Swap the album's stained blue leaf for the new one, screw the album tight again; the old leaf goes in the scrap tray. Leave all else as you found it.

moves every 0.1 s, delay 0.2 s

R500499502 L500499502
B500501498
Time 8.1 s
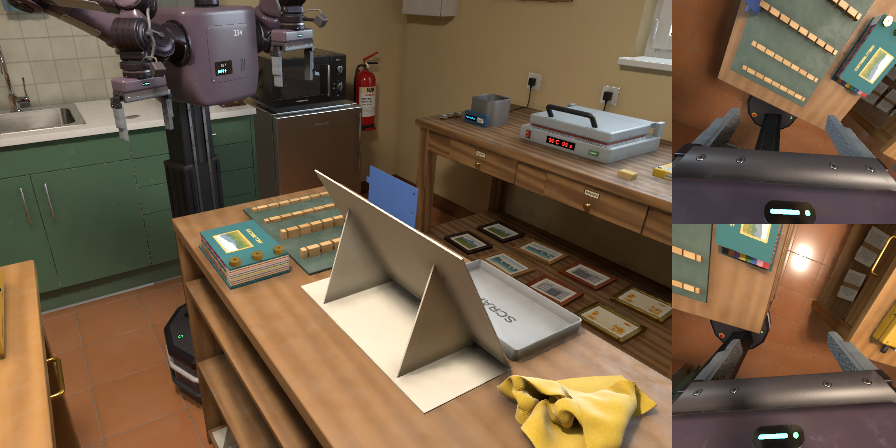C525 R386576537500600500441500419110e319498568 L469555585500600500441500419110e460470667

B500502492
B499504484
R499499502 B499506476
B499508468
B498509461
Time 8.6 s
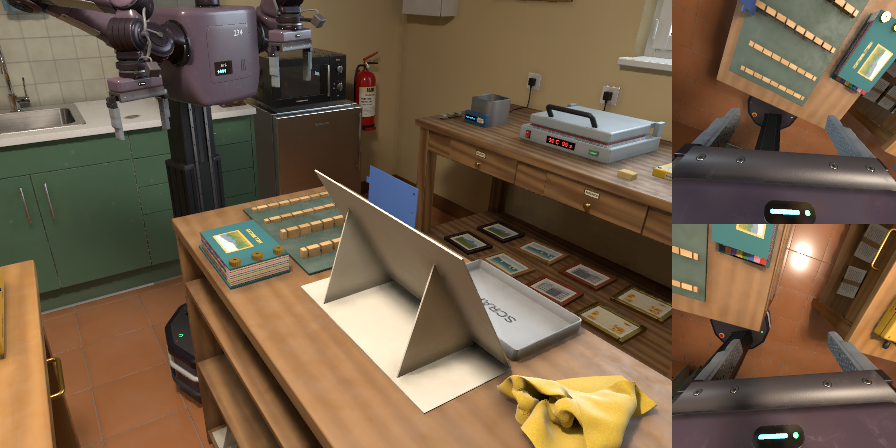C525 R383576538500600500438500421110e317498570 L467555584500600500438500421110e460470666

B498511455
B498513448
B498514442
L500500502 B498515436
B498516432
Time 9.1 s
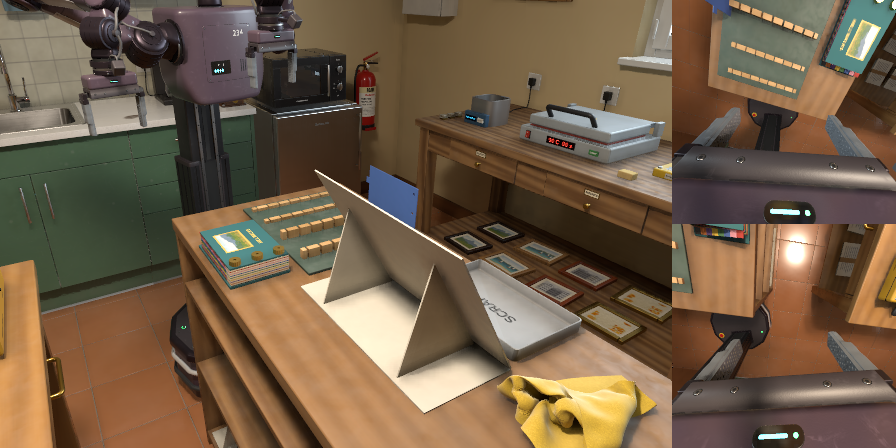C525 R361576548500600500424500435110e303498593 L453555576500600500424500435110e463470658

B497518428
B497519425
B498519423
B498519421
B497520420
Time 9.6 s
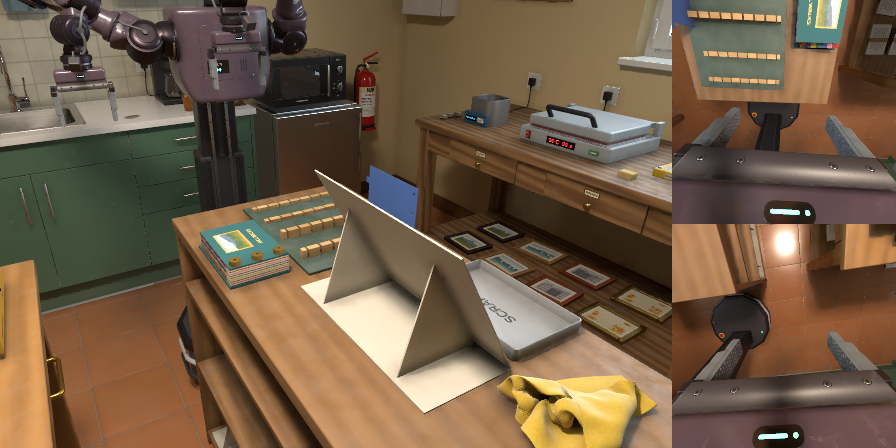C525 R335576569500600500409500459110e292498629 L431555571500600500409500459110e464470646

B497520419
B498519420
B498519421
B497519423
B497518427
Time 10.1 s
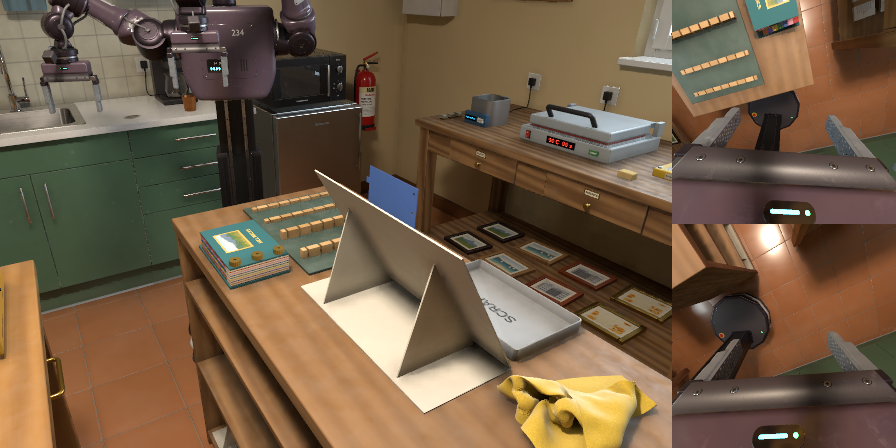C525 R315576600500600500401500489110e292498670 L406555572500600500401500489110e461470633

B498517431
B498516435
B498515440
B498513445
B498511451
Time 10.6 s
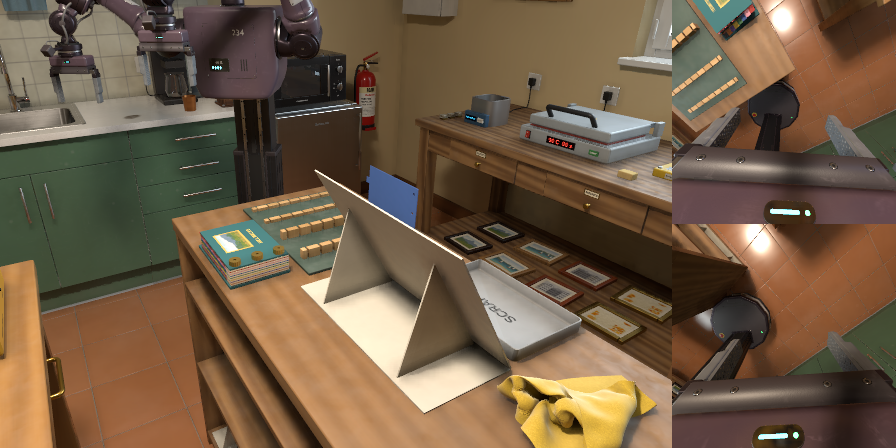C525 R306576629500600500401500515110e303498703 L387555579500600500401500515110e456470624

B498510458
B498509465
B499507473
B499505481
B500503488
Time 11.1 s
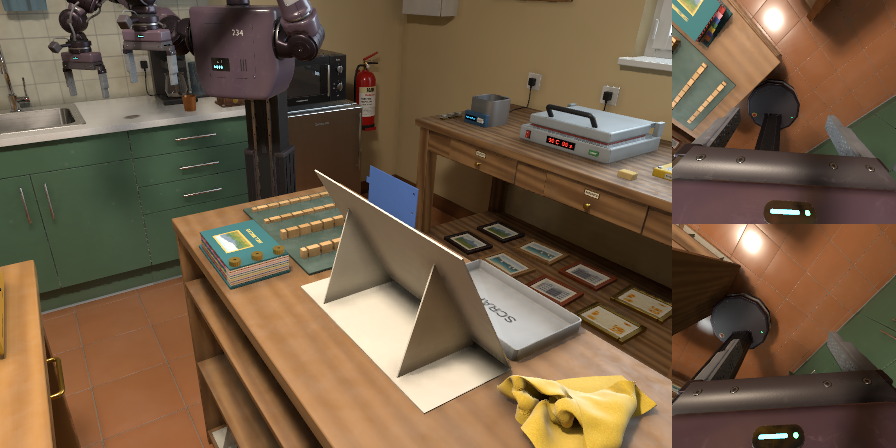C525 R304576647500600500404500529110e311498719 L377555585500600500404500530110e452470620

hold
hold
hold
hold
hold
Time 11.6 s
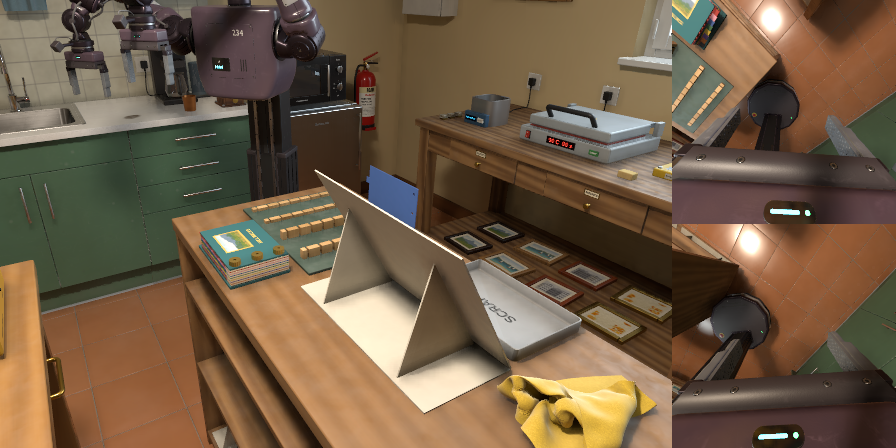C525 R304576650500600500405500532110e314498723 L375555586500600500405500532110e451470618

R502514500500498500500e501494495 L508504494501492501500
R501531499500497500460e500491491 L514509486501484502500
R501538498500496500460e494499489 L520513478502478502500
R501539497500496500460e487508489 L524516473503472503460
R501539498499496501460 L526518471503469503460
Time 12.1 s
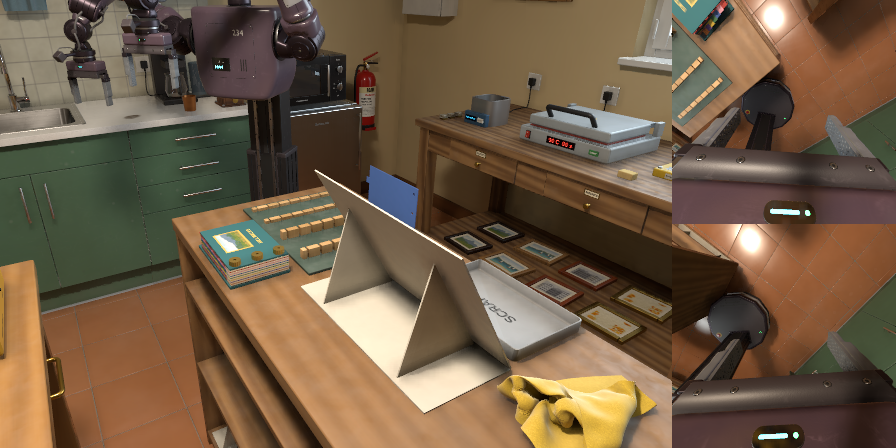C525 R304585650500600500404500529110e314496721 L379558582498600501401498516110e453471615

R502539499499496501460 L527518471503468503460
R503537499500496500460 L527518471502467503460
R504535497500496500460 L527518470502467503460
R507531495499496501460 L527518470503467504460e525521475
R511528491499496501460 L527519469503467504470e526525475
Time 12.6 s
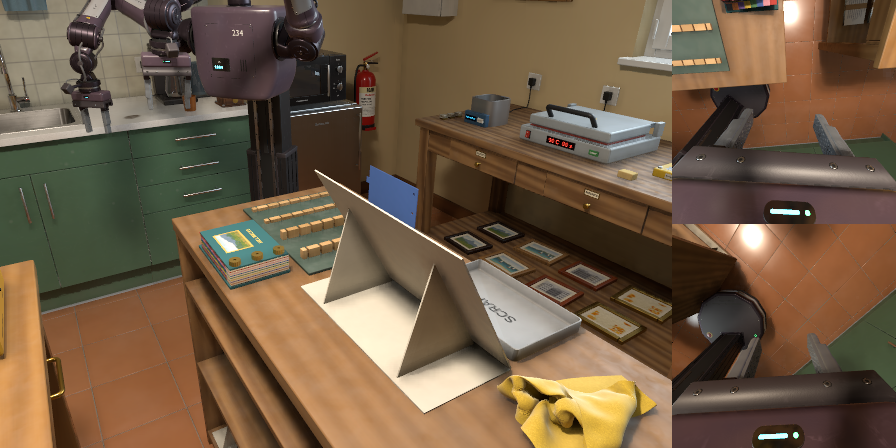C525 R304607648501600501402500521051e306503715 L392568565491599504410493456070e466478601

R520526484499493500470 L528518469503467503500e523525479
R527524480499491500500 L526517471502469503500e521527481
R523514484498493500500 L518512480501478502500e515520486
R515504490499496500500 L511506489501488501500
R512500494499497500500 L507502494500492501500
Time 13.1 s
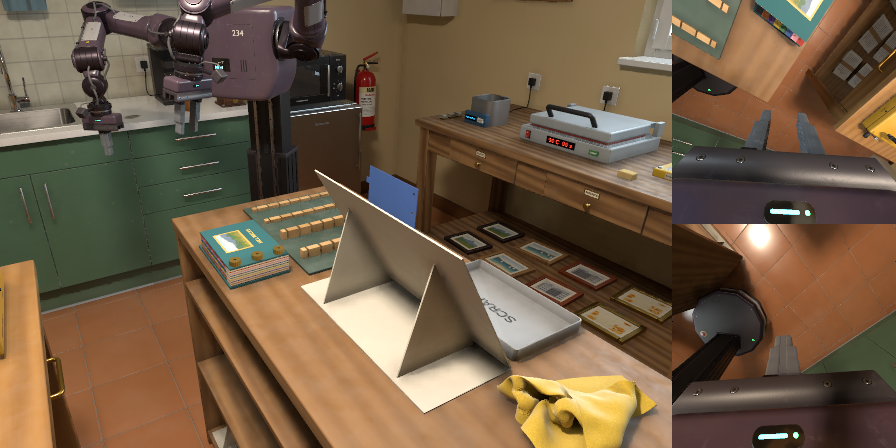C525 R315623639501600498400501508000e296526706 L407579547482598501455493411033e482493587

R512501494499497500500 L507503495500493501500
R512500492499497500500 L507504494500493501500
R513500491499498500500e499526491 L508505493501493500500
R513500492499497500500e499515488 L508504493501493500500
R512500492499497500500e498508487 L507503493501492501500
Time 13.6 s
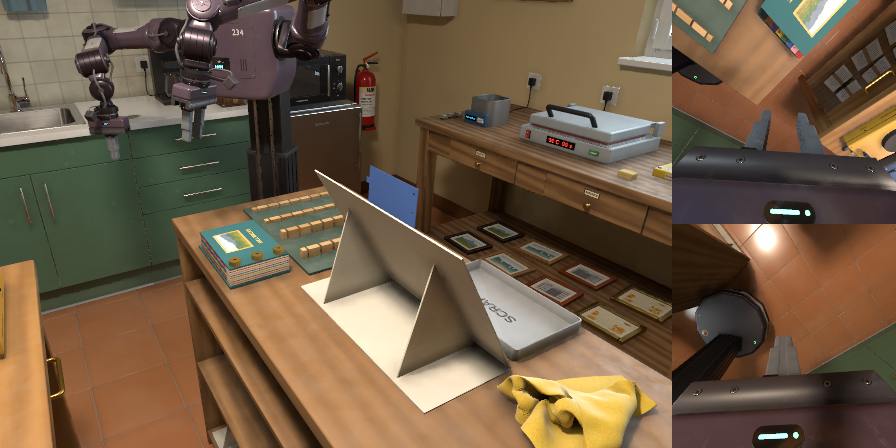C525 R320623635501600497400501503000e295540704 L410581543481598499467493406033e485495586

R515500491499497500500e498507482 L508504492500491501500
R517499488499497500500e497506479 L510506491500490501500
R519499487499496500500e497504477 L511506490501488502500
R520498486499496500500e498505475 L511507489501487502500
R521498486499496500500e499504473 L511507488501488501500
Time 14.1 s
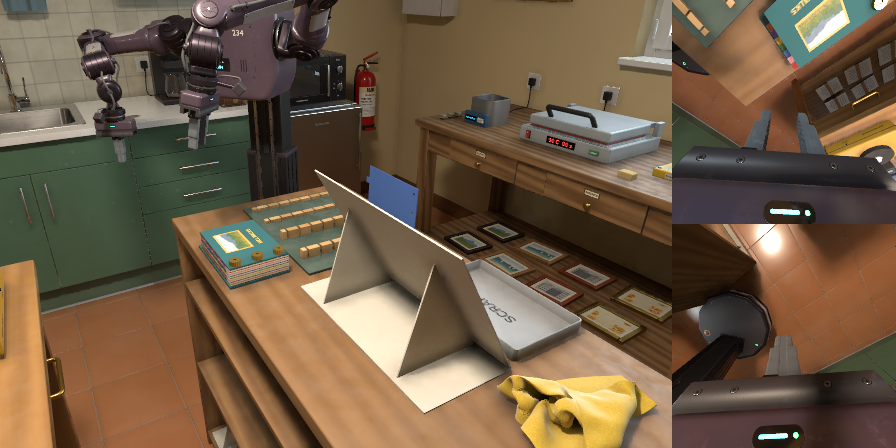C525 R328624628502600495400502497000e294544697 L414584538480598497485494401033e487498585

R523498484499495500500e499502470 L513508487501486501500
R534498475498492500500e502504455 L518513480502478502500
R547498466497490499500e507502440 L524519473502470503500
R553497462497489499500e513493433 L528523469502468503500
R553496461497489500500e518483433 L528524469501469502500
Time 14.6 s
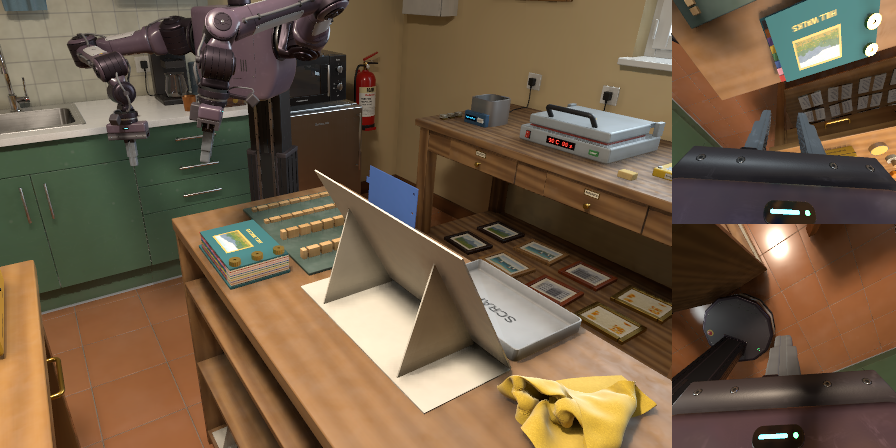C525 R346623615503600492401502483000e295546672 L422591527478597492526498403033e492505583

R552497463497489500500e525478436 L526525471500471501500
R551497464497489499500e532472440 L525526473500472501500
R550497464497488499500e536479446 L524527474499472500500
R550497463496488499500e539492453 L523528475499472499500
R551499463496489499500e541500459 L523529475499472500500
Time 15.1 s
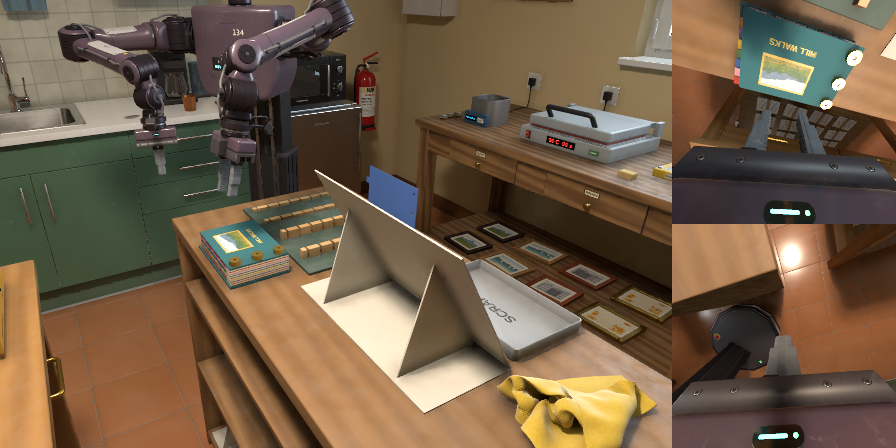C525 R372622595505599488407501464000e306536643 L436605511482597484570501429033e494514580

R550502463497490499500e543504463 L522529475499473500500
R548508465e546507468 L520526478500475500500e487516496
R545511468e547508474 L517521482500479500500e480521494
R535510476 L513514487500484499500e482523494
R523508484 L509510493500489499500e484519496
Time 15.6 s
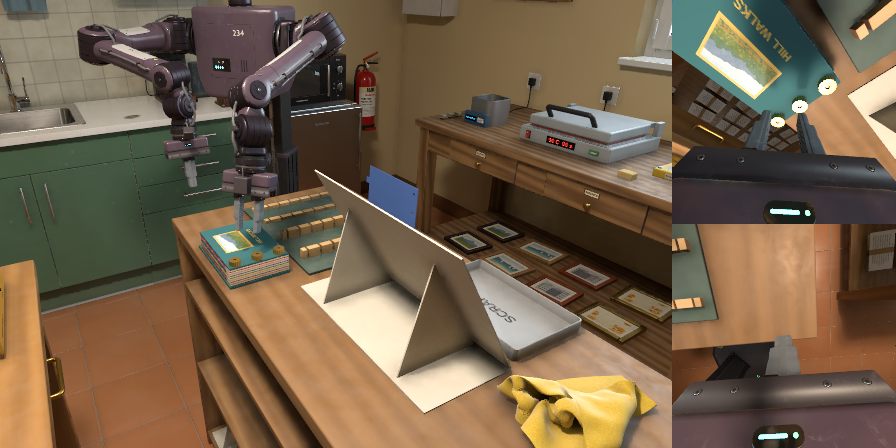C525 R402625572508599486414500450000e335536618 L449622496493597477597501476033e486527576

R510504493 L503504498499495500500e489508498
Re503504499 Le493504500
R499499502
hold
L500499500
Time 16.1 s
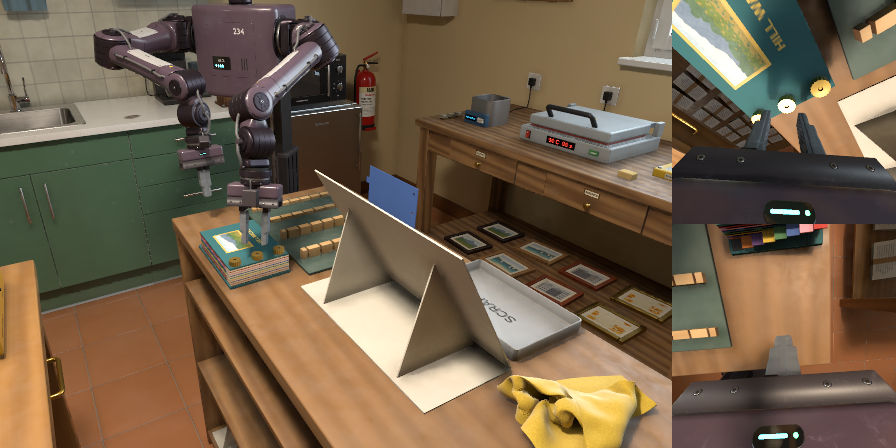C525 R408627567508599485413500450000e342538615 L451625493496597476599501486033e484531575

L502507501
L502513503500500499500
L501513503
L500510503
L500507502
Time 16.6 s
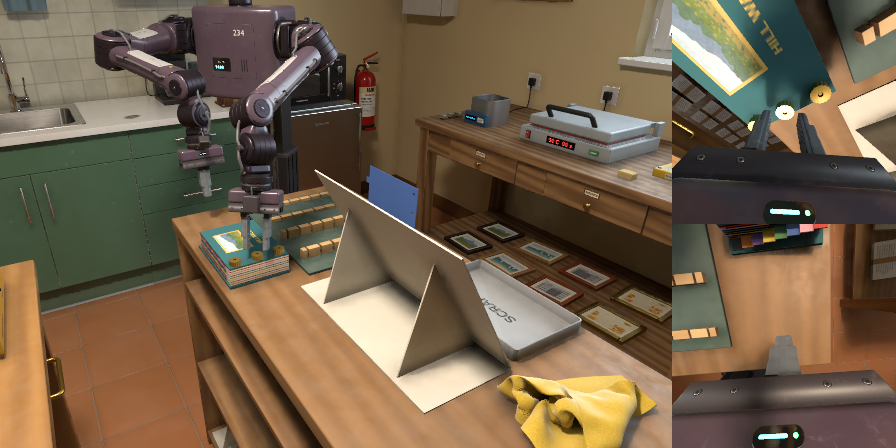C525 R408627567508599485413500450000e342538615 L452629493497597476599500486033e483533575

L500506502
hold
hold
L500498503500499500481
hold
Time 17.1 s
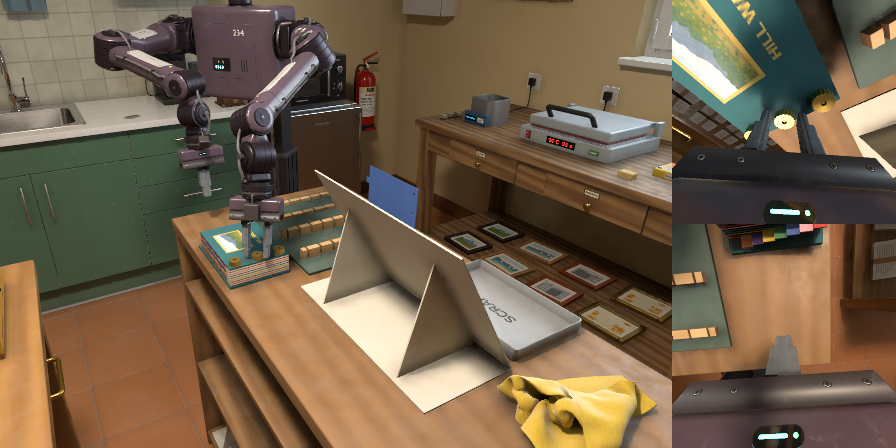C525 R408627567508599485413500450000e342538615 L452633493497597476599500486033e482536575

L500499502500500500500
hold
hold
hold
L497499507
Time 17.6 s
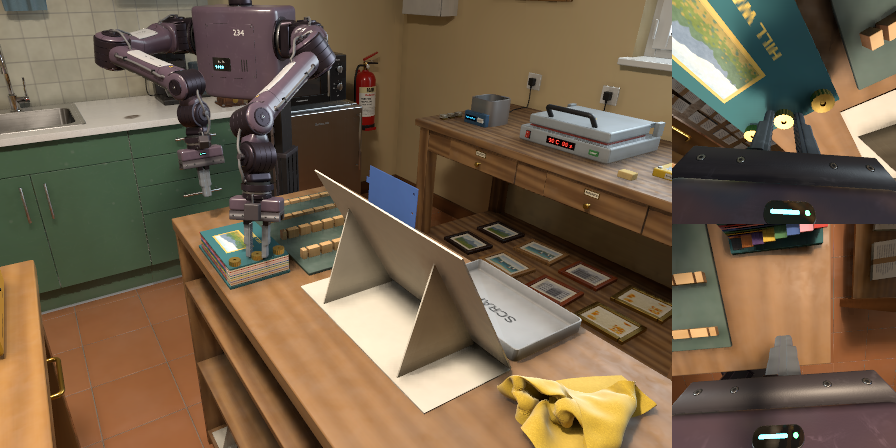C525 R408627567508599485413500450000e342538615 L452633493497597476599500487025e482536575

L494499512
L489499519
L486499525
L484499528
L484499528
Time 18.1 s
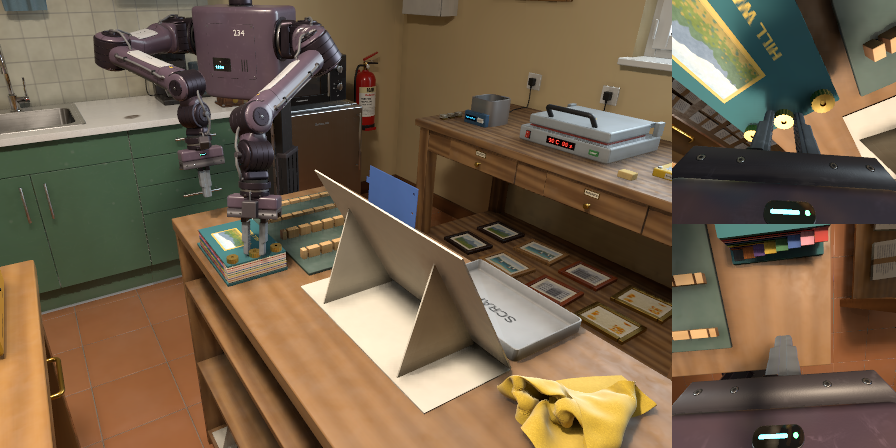C525 R408627567508599485413500450000e342538615 L449633499497597476599500487025e486534575

L484499527
L484499527
L484499527
L485499528
L485499528
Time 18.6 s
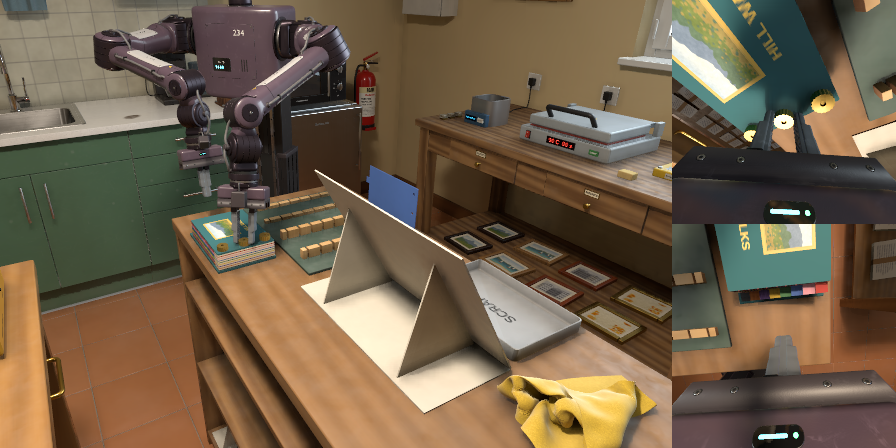C525 R408627567508599485413500450000e342538615 L441633511497597476599500487025e491532576

L484499527
L485499525e495498499
L486499523
L489499518
L492499514500500500515
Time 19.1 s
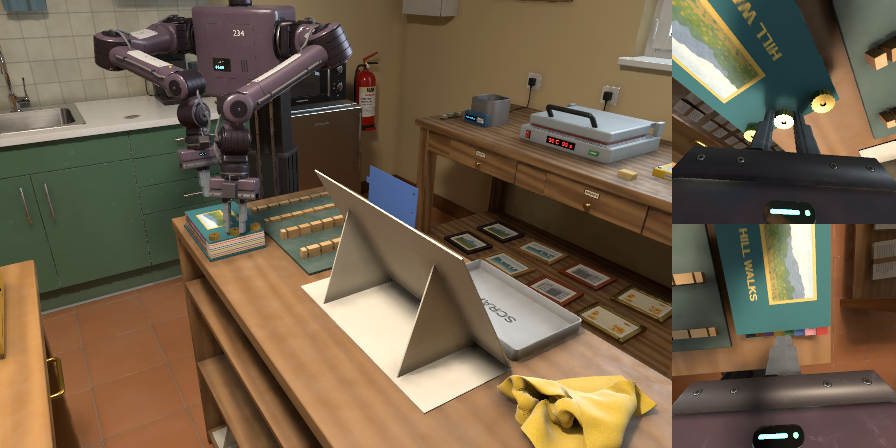C525 R408627567508599485413500450000e342538615 L433633525497597476599500487025e492530576

L496499508500500500508
L498499504
hold
L500497501
L502489501500501500500
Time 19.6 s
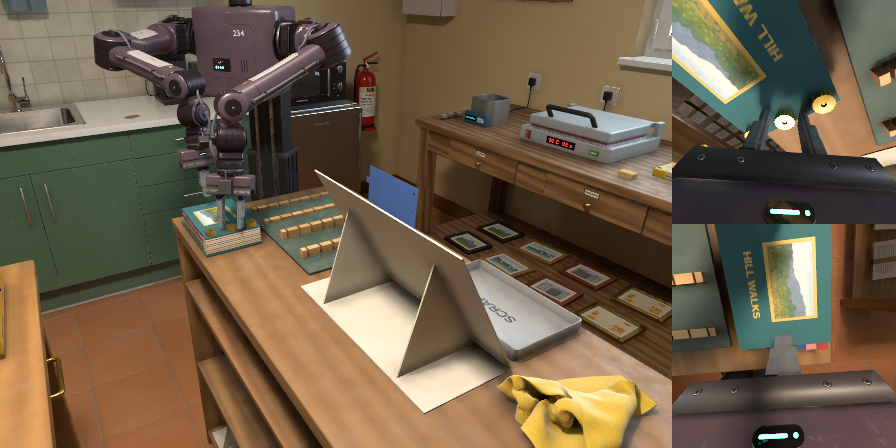C525 R408627567508599485413500450000e342538615 L431633529497597476599500487040e492530576

L503482502501505499500
L504485504502522497500
L505492506503540495500
L507496507503547494500e502488502
L509498507503549493500e498488501
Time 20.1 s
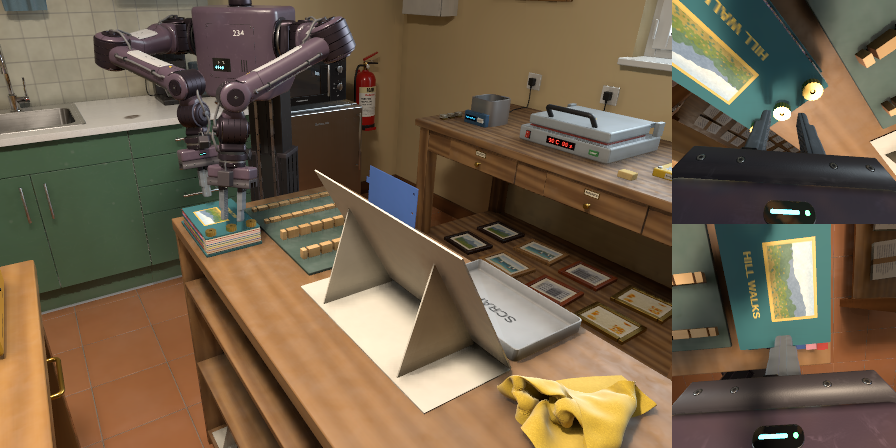C525 R408627567508599485413500450000e342538615 L433627530494598479593497463033e494527577

L509498507503549493500e498496500
L509497508504549494500e499498500
L510497508504549494500e497500499
L511497507503549493500e495503498
L511498508503549493500e491502497
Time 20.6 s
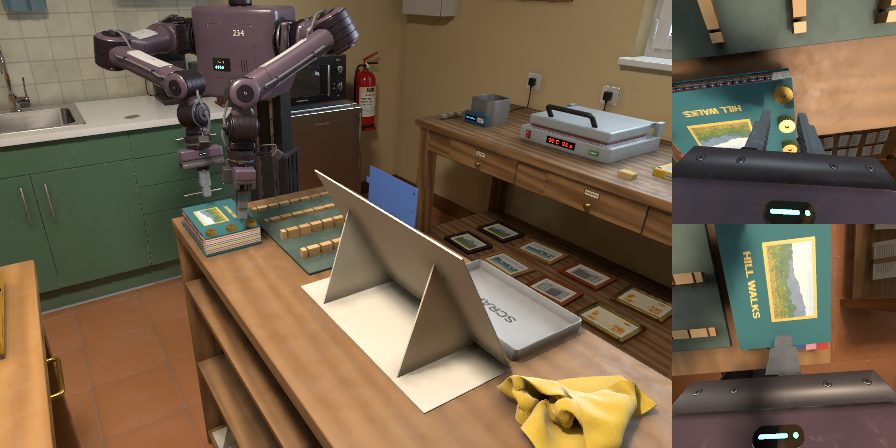C525 R408627567508599485413500450000e342538615 L438626533493600494515495401033e496522579

L510498507503546494500e491502497
L506498504502528496500e494502498
L501499503501510498500
hold
hold
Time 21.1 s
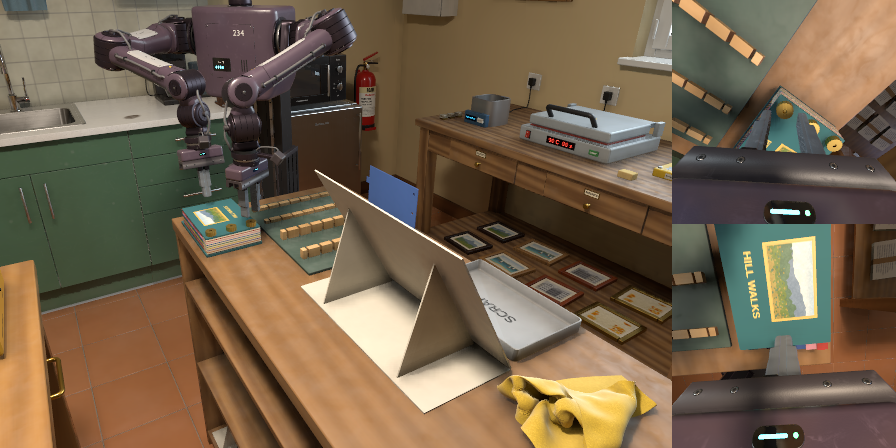C525 R408627567508599485413500450000e342538615 L443626535500600500453500412033e494523578

hold
hold
L500498502
hold
L499498502
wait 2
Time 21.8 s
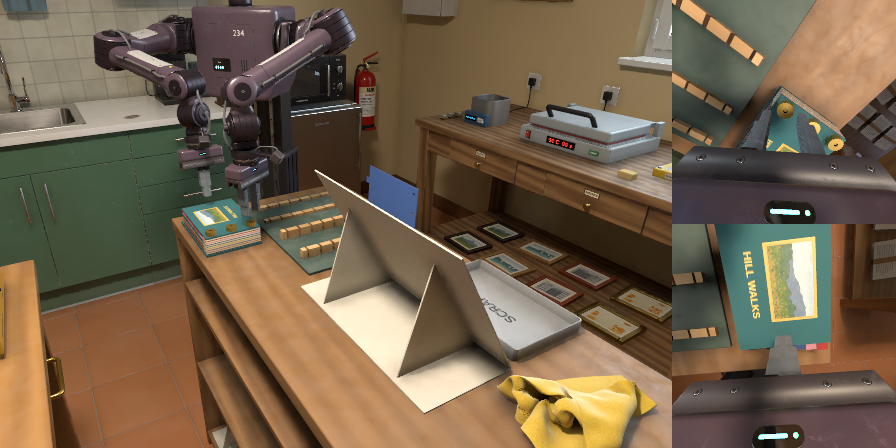C525 R408627567508599485413500450000e342538615 L443625536500600500453500412033e494522578

hold
R501510501499499500500 L499504502500507500500
R502520500 L499510501500514501500
R501517500 L500512501500516500500
R501508500 L500512500500517500500
R500503501 L499510501500517500500
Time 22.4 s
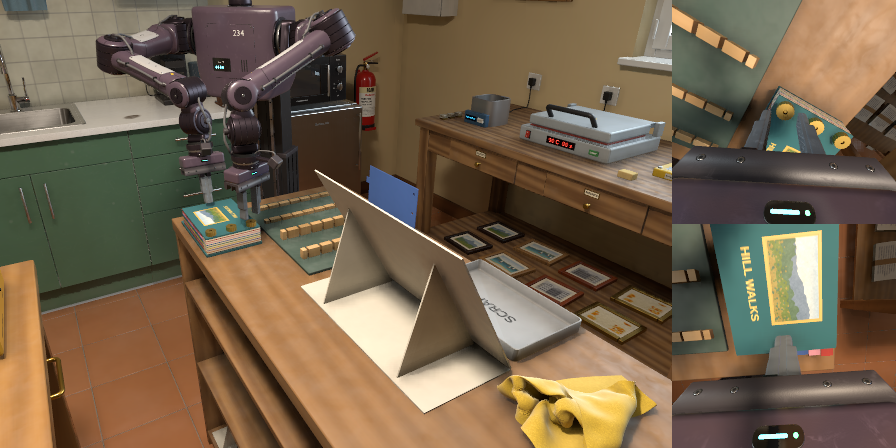C525 R409633567508598485414500449000e344541615 L442629535500600500439500421033e493523578

L500508502499515500481
L500504501499509500500
hold
hold
hold
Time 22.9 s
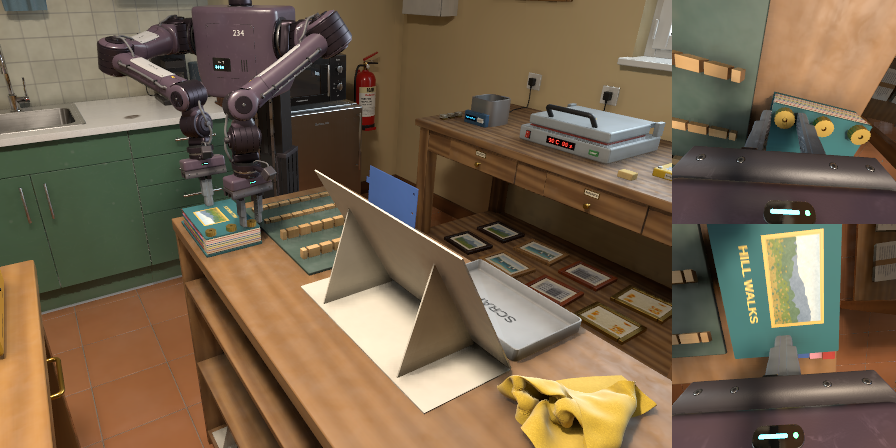C525 R409634566509598485414499449000e344542615 L442633535500600500423500436033e492524577

hold
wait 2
L500499502500475500500
L500499502500451500500
L500499501500443500500
L500499501500441500500
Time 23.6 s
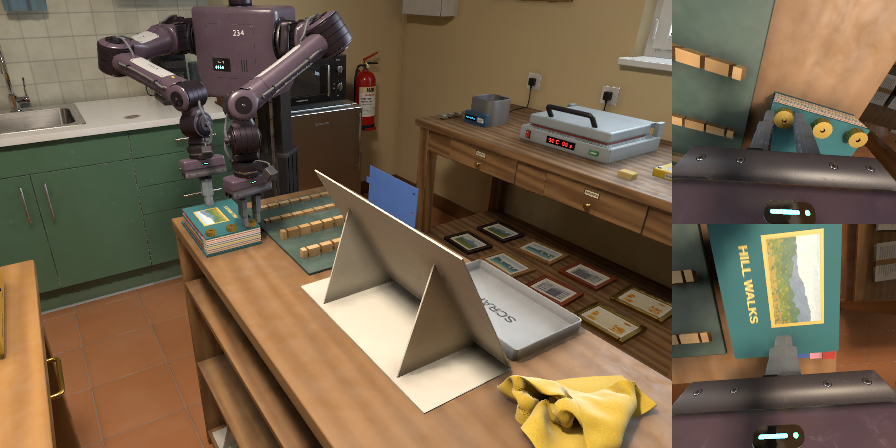C525 R409634566509598485414500449000e344542615 L442633535500600500443500418024e493527577

R499501502 L500499502500441500500
L500499502500442500500
L500499502500443500500
L500499503500443500507e499509499
L500499503500442500500
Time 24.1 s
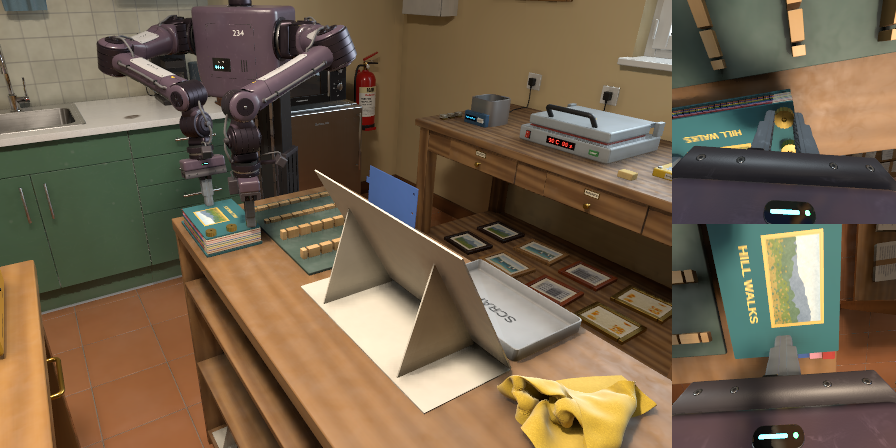C525 R409634566509598485414500449000e344542615 L442633535500600500539500408023e495533577

L500499503500442500500
R499500502 L499499503500443500500
R499498502 L499499503500442500500e497503499
R499497502 L498499503500442500500
R499496502 L498499503500443500500e496500499
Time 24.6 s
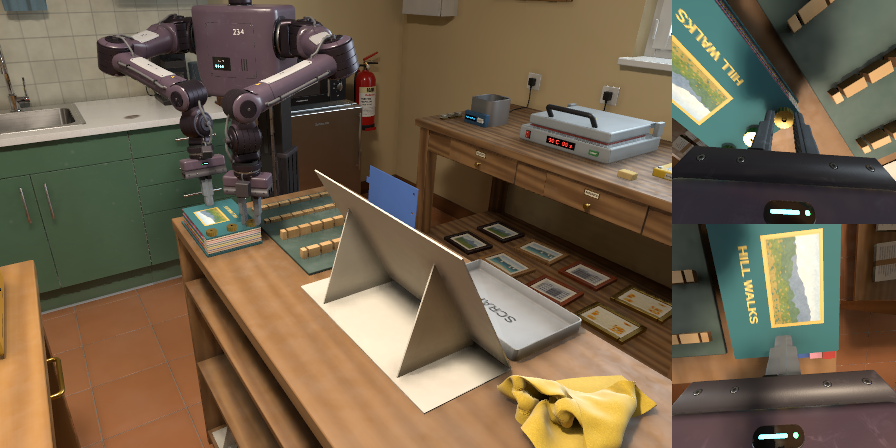C525 R409634567509598485414500449000e344541615 L443633535500600500600500493023e497538578

R499496501 L498499503500443501500e496498498
L498499502500442500500e495498499
L497499502500442500500
L497499502500443500500e496502499
Re502499499 L497499502500443501500e496499498
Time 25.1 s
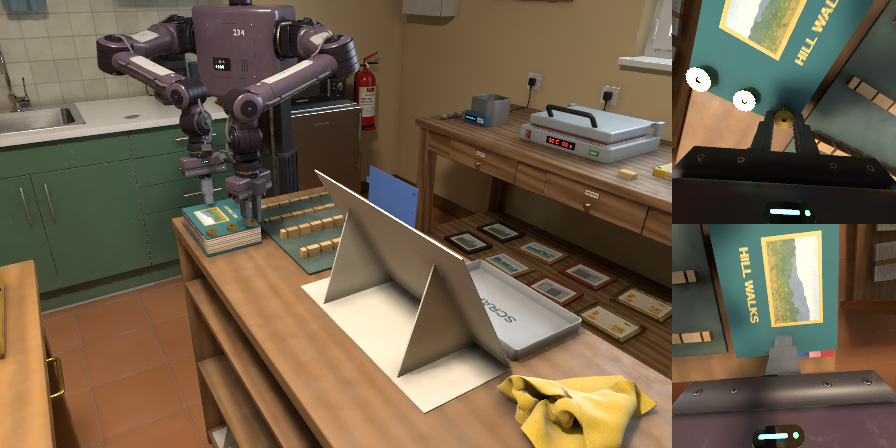C525 R409633567509598485414499449000e344541615 L443633535500600500539500592024e497538578

L497499501499443501500e497499498
L497499501499443500500
L497499501500442500500e495500499
L497499500500442501500
L497499500499443501515e496498498
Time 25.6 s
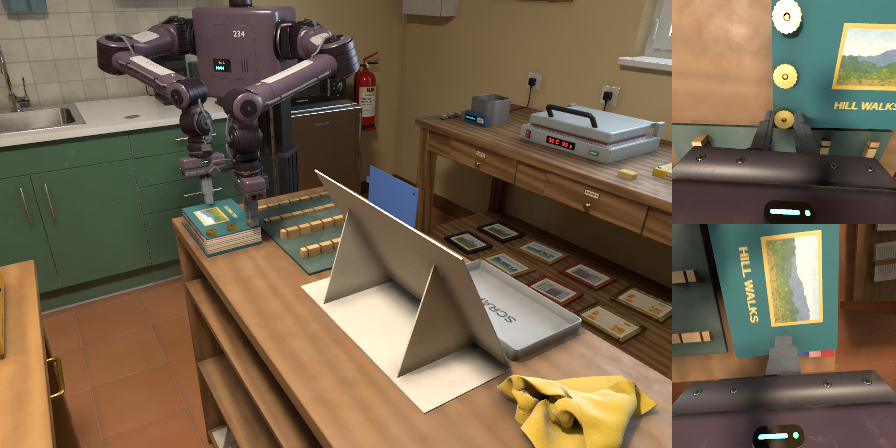C525 R409633567509598485414500449000e344540615 L443633536501600500435500576024e497538578

L498499501499442500509
L498499501500450500500
L499499501500492501500
L500499502500536500500e496494498
L500499502500554500500
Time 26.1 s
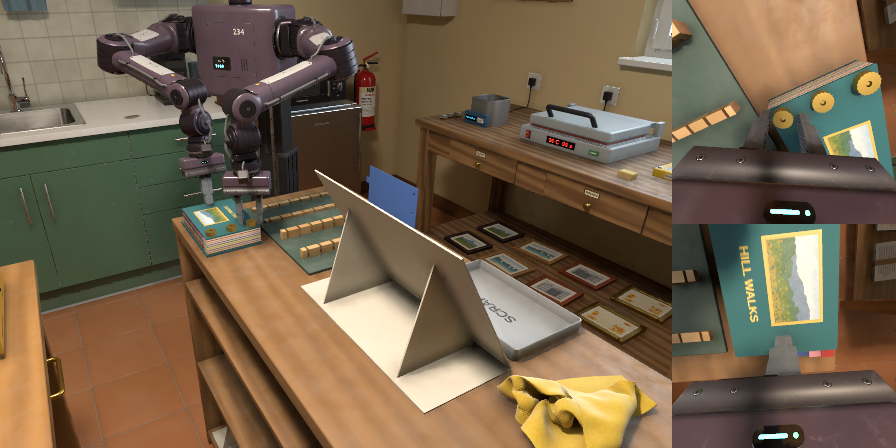C525 R409633567509598485414500449000e344540615 L442633535500600500400500491039e497539578

L500498501500557500500e493489497
L499498501499558500500
L499499502499558500500
L500500502500558500500e493489498
L500499501500558500500
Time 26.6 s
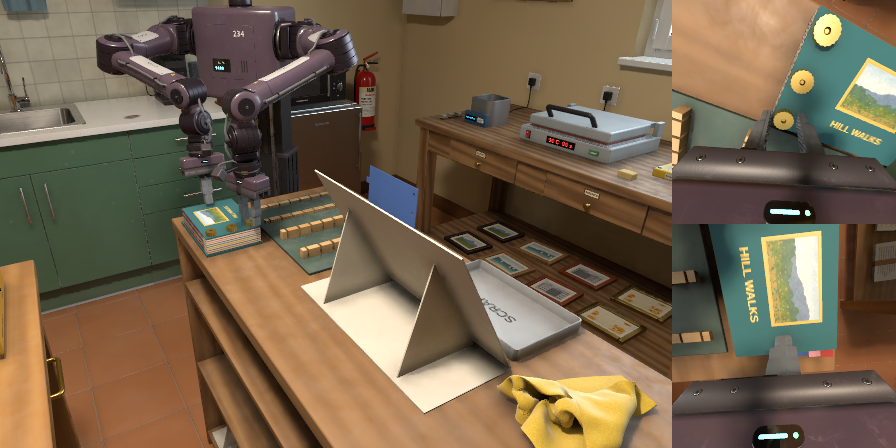C525 R409633567509598485414500449000e344541615 L442633535500600500441500581033e496533577

L500499501500558500500
L500499502500558500500
L499498502500558500500
L499499502499557500500e495496499
L500499501499557500500e497502499
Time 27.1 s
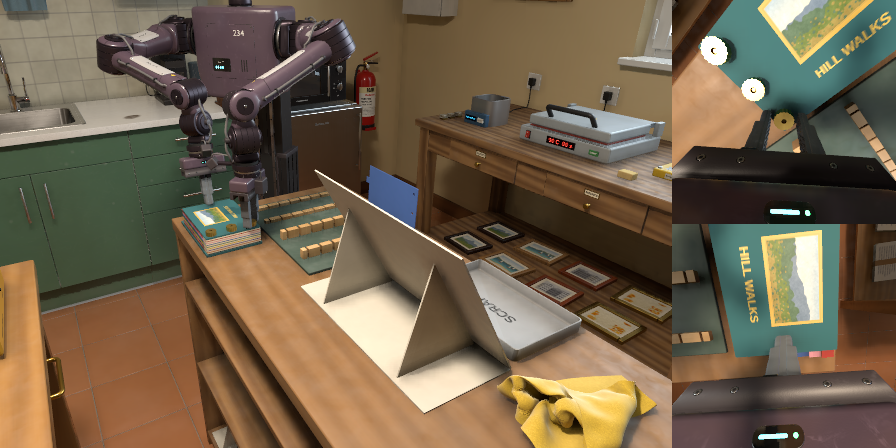C525 R409633567509598485414500449000e344540615 L442633535499600500537500593033e494528577

L500499501500558500500e498504499
L500499501500558500500
L500500502500557500500e497501499
L499499502499558500500e497503499
L500499502499557500500e497502499
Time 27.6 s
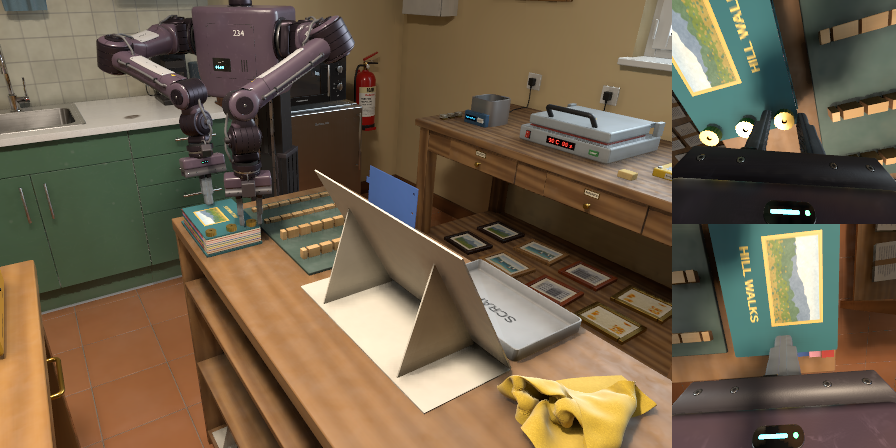C525 R409633567508598485414500449000e344540615 L443633535500600500600500497033e493527577

L499498501500557500500e497501499
L499499501500558500500e497501499
L500499501500558500500e497502499
L500499501500558500500e497502499
L500499502500558500500
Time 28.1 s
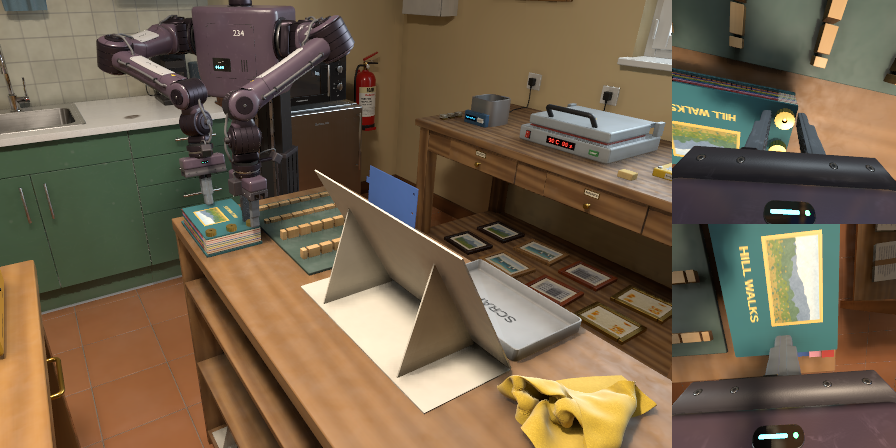C525 R409633567509598485414500449000e344540615 L442633535500600500541500409033e493527577

L499499502499558500487
L499498501499557500500
L500499502500549500500
L499499502500508500500
L499499501500465500500
